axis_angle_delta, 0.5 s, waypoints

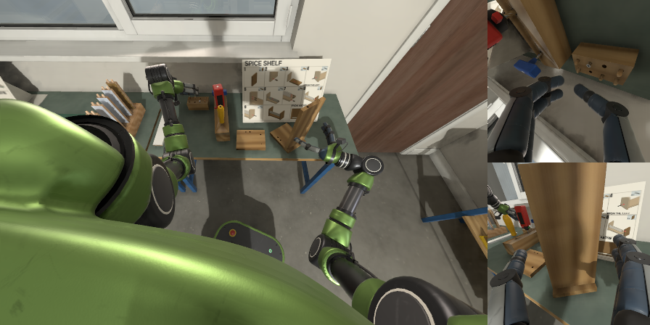R 601 -65 162, 62 78 -5, 79 -62 1, 126, tips 0 -75 145, 12 74 147, -12 74 147. L 648 548 134, 68 -31 -67, -6 88 -47, 15, tips 0 16 145, 12 -15 146, -12 -16 146. Base. Camera 93 27 709, 43 19 -88, 40 -92 0

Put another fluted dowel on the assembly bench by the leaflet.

right position: 0.0 0.0 0.0; thumb: 0.0 0.0 0.0; index: 0.0 0.1 0.0; middle: 0.0 -0.1 0.0
left position: 3.2 -1.2 -1.8; rotation: 0.50 0.43 -0.75 53.9; gripper: 1.5; thumb: 0.0 0.0 0.0; index: 0.0 0.0 0.0; middle: 0.0 0.0 0.0
base: 0.0 0.0 0.0
